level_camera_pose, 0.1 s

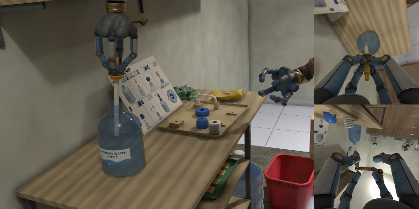R 418 451 1397, -77 -3 -63, 51 -62 -59, 60, tips 0 -40 179, 40 0 179, 0 39 179, -40 0 179. L -158 243 1117, -14 99 7, 98 15 -11, 9, tips 0 14 178, 14 0 178, 1 -14 178, -15 -1 178. Camera 615, -3 32 95, 99 10 0
R605613599423497437551438441060t500500500i500500500m500500500r500500500 L460561529486599507598515489009t500500500i500500500m500500500r500500500

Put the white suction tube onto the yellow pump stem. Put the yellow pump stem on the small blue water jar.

Ri500501500 L459566530489599505599512489000t500475483i466500474m499535474r536501473
